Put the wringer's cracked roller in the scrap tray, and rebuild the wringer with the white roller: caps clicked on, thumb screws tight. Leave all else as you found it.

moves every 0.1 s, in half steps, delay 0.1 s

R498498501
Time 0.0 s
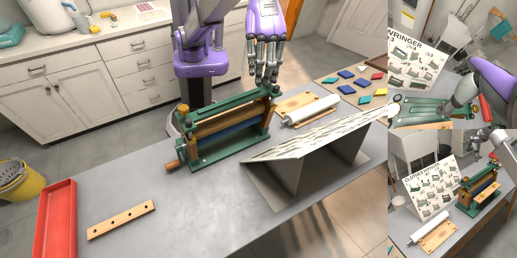C550 R538557346500600500503500400093t515490622i521603619m504605623r487605619l472601598e526521393

B502497500
B506488500
R494498502 B512476500
B517464500
B522455500
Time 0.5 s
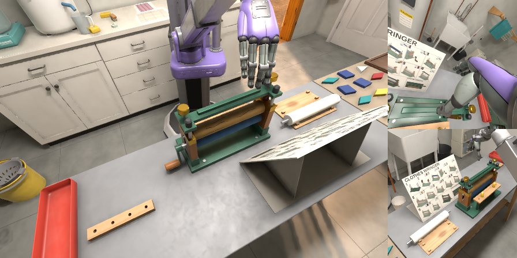C550 R531557342500600500503500400093t515490622i521603619m504605623r487605619l472601598e521520391

B526448500
B529444500
B530441500
B528443500
B527445500
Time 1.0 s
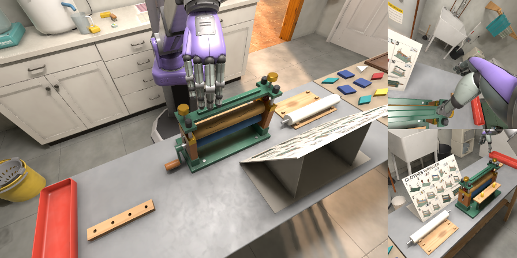C550 R504557327500600500503500400093t515490622i521603619m504605623r487605619l472601598e495520377

B523452499
B519461499
B514473500
B508485500
hold
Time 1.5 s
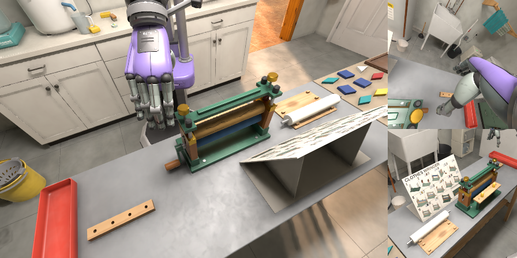C550 R483557316500600500503500400093t515490622i521603619m504605623r487605619l472601598e473520365

hold
hold
hold
hold
hold
hold
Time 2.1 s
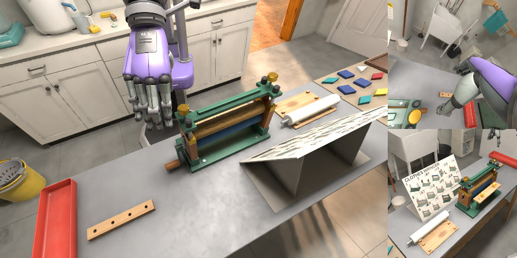C550 R483557316500600500503500400093t515490622i521603619m504605623r487605619l472601598e472521364

Rr500499500
Ri501500500m501500500r500482503l500494503
Ri502500500m502500500r501452496l501474507
Ri502500500r502439475l507445495
Rr503450462l509442474
Rr503474464l507463469
Rr501491481
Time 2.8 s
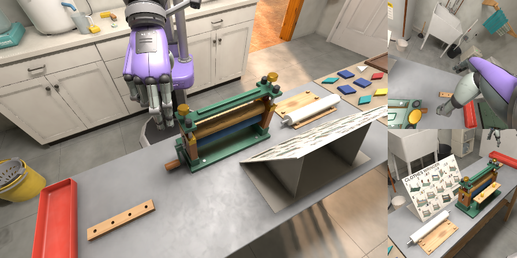C550 R483557316500600500503500400093t515490622i523603619m506605623r489540599l478547595e472521364

Rr501499494l502497494
Rt500502500i500499501m500498500r500500497l502498495
R498500505500504500500t500505500i500496502m500495500
R499500509500508500500t500508500i500493502m500492500r500499498
R501502515500516500500t500510500i500491503m500490500
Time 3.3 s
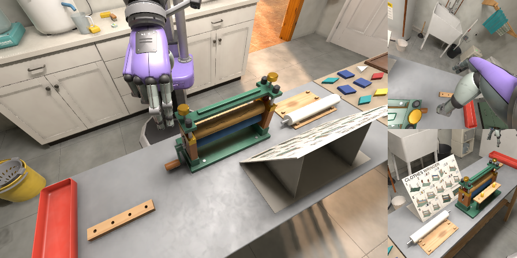C550 R483557316500600500502500400093t515492622i523602620m506603623r491532579l481532572e472521364

R501504519500524500500t500511500i500490502m500489500
R502508523500532500500t500511500i500491502m500489500
R504510526500536500500t500504500i500492501m500495500
R504510528500536500500t500502500m500496500
R503508529500538500500
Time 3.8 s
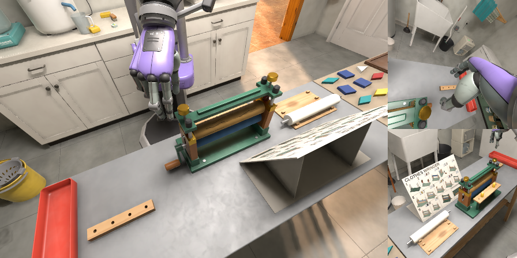C550 R484559322500600500476500403065t515507622i523586623m506587623r491531578l481532571e480523370

R502508527500538500500t500502500
R502508527500538500500t499500500i500501500
R502510527501536502500t500507499i500496500m500495499r500500498l501500498
R503510529501536502500t500501500i501500500m501500500r500500499l501500500
R504510528500538500500t500504500i500499500m500498500l501500500
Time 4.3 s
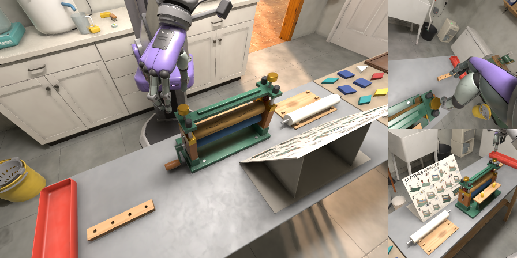C550 R485562328500600500448500414060t515510622i523585623m506584623r491531578l481532571e487525373

R504510528500538500500t500498500i500502500m500502500r500500501
R504510528502536499500t500499500
R504510528502536499500
R503518520500534500500
R501526513501528502500
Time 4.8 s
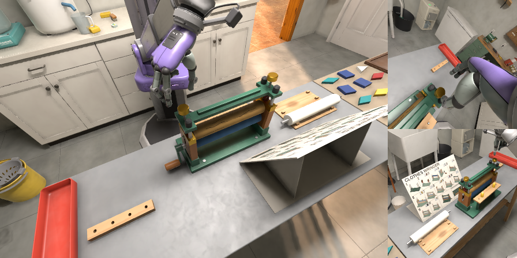C550 R487565335500600500423500436059t515510622i524585623m506585623r491531578l482532571e495528375

R500526504503520501500
R498518501502512499500
R498510501
R498504501500502500500
hold
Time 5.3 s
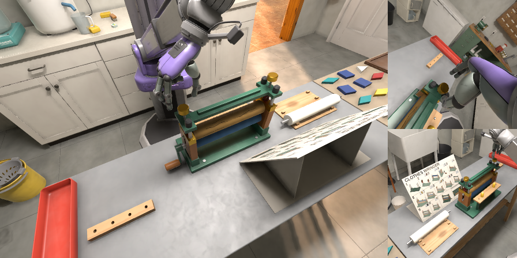C550 R487571336500600500414500449060t515510622i524585623m506585623r491531578l482532571e498532373

R498498501
hold
hold
R497496503
R495496504
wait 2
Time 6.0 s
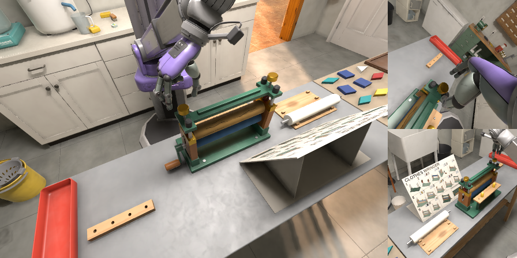C550 R487570337500600500414500450060t515510622i524585623m506585623r491531578l482532571e498532373

hold
R498504501t500503500i500498500m500497500
R499510503t500504500i500496500m500496500
R499518503
R498524501t500504500i500499500r500500499
R498528501t501515498i499494500m500493499r500499496l501500497
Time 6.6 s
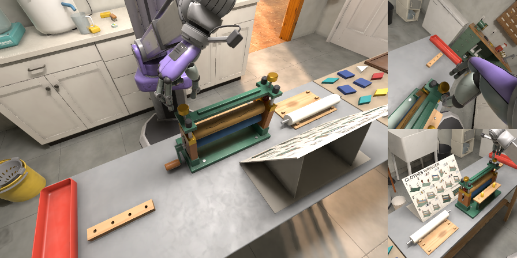C550 R487573337500600500414500450053t515513622i524582623m506582623r491531578l482532571e498534373

R500526500t500499500i500499500m501500500r500500499l501500500
R500520500t500503499i500498500m500497500l501500500
R500514500t499493501i501502500m500503501r500500502l500501502
hold
R499502503
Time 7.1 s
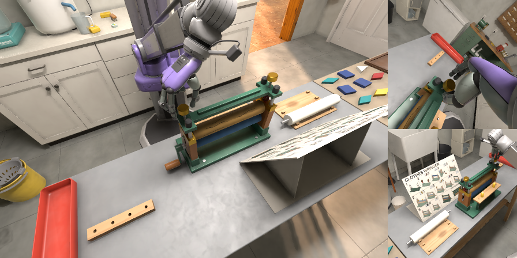C550 R487579337500600500414500450045t515519622i524579623m506578623r492531578l482532570e498540373

Rt500498500
R496498501
hold
hold
R501496502t500504500i500499500m500496500
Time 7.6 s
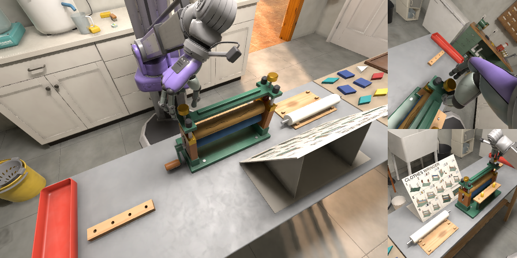C550 R487579337500600500414500450051t515514622i524580623m506581623r492531578l481533571e498540373

R501494502t500508500i500495500m500492500
Rt500510500i500492500m500490500
Rt500508500i500490500m500490500
Rt500505500m500494500
Ri500492500m500495500
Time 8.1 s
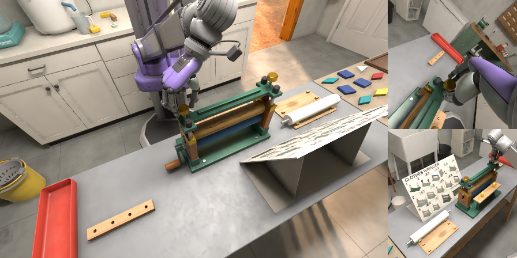C550 R488579337500600500414500450030t515525622i524571623m506569623r492531578l481533571e498540373

Rt500503500m500499500
Rt501507498i499495499m500495498r500500499l501500500
Rt502523492i498488497m499487495r500499497l501499497
Rt503528488i498484495m499484493r500499496l502499496
Rt503523491i498486497m500486495r500499496
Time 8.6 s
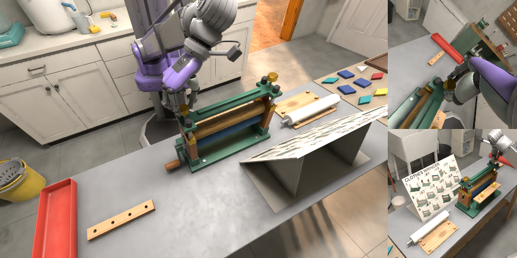C550 R488579337500600500414500450024t515528622i524567623m506567623r492530576l482532568e498540373

Rt503521492i498488497m500488495r500499496l502499496
Rr500499496l501499496
R499498503500496500500t502519493m500488496r500499496l501499496
R497498503500492500500t502518493i498489497m500489496r500499496l501499496
R497498503499482498500t502519493r500499496l501500496
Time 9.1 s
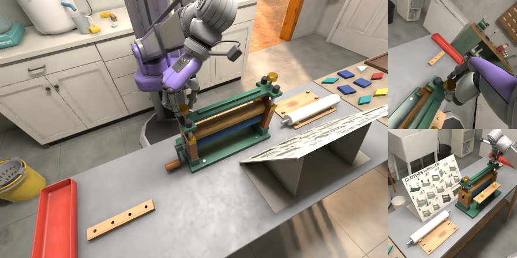C550 R487579337499600500415499448024t516528622i524567623m506567623r492529571l484530562e498540374

R498496501499474498500t501521492i498487497m500488495r500499496
R499496503500468500500t501523491i498486497m500487495r500499496
R497496503500464500500t500525490i498484496m499486495r500500496l500501498
R497496503500460500500t498525490
R498496501500460500500t496524491i498484496m500488495
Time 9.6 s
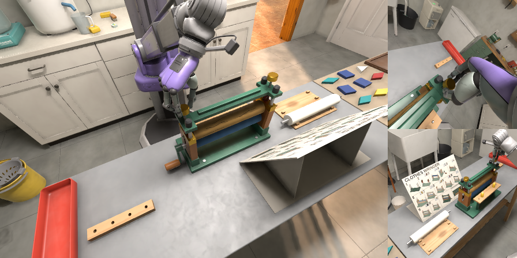C550 R487579337500600500430500428023t520528621i524568623m505565623r492528566l484531557e494540378

R496496501499460498500t494522491i498485496r500501497
R496496501499458498500t492521492m501490496
R496496501499458498500t491520493i498487497m501491497
R498498501500458500500t490519493m501492497
R496498501500460500500t490519493i499487497
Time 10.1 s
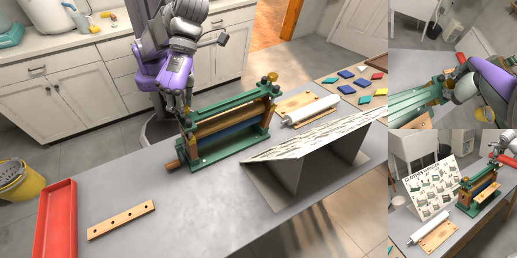C550 R487579337500600500463500407023t520528622i524567623m505565623r492529564l483531556e484541383

R497496503499460498500t491518493i499488497
R494496502499460498500i499490498
R494496502500460500500t499518494m500489496
R496496501500460500500t501519493m500488496
R497496503499460498500
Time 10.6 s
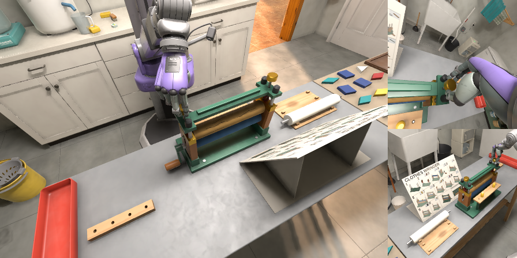C550 R487579337499600500495500400024t512527621i525565623m506567623r492529564l483531556e477541385

R496496501499462498500
R496498501500462500500
R496498501500460500500t502518494i498492498m500489496
R496498501502460499500
R496498501502460499500
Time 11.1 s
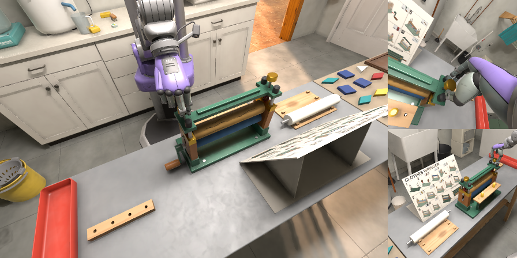C550 R487579337500600500529500404024t513527621i525565623m507567623r492529564l483531556e469541383

R496498501500460500500
R496498501499460498500t502519494m499489496
R498498501501462497500t503520493i498491498
R498498501502462499500t503518494i498492498
R498498501500460500500t502520493i498491498m500489496
